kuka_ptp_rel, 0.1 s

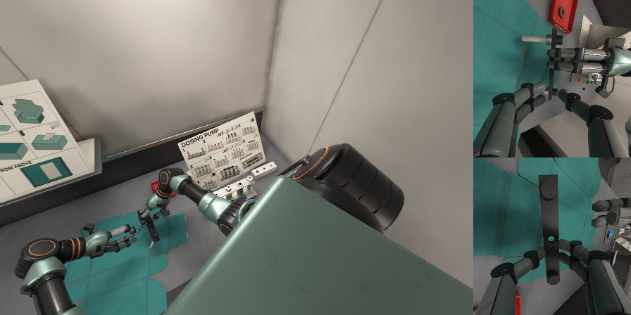R joints 21 -6 64 36 -76 -82, 558 -35 85, 14 65 -75, 17 73 66, 16, tips 0 -17 145, 12 16 146, -12 16 146. L joints 25 -5 67 39 -96 84, 521 33 138, -12 -69 -72, -15 -70 70, 18, tips 0 18 146, 12 -17 146, -12 -17 147. Torso joints 908. Base. Head -50 50. Camera 104 -59 816, 41 -49 -77, -77 -64 0

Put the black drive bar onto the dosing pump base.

R: GRIP(1.1)
L: PTP_REL {A1 0.11, A2 0.19, A3 -0.15, A4 0.17, A5 -0.01, A6 -0.08}
L: GRIP(18.5)
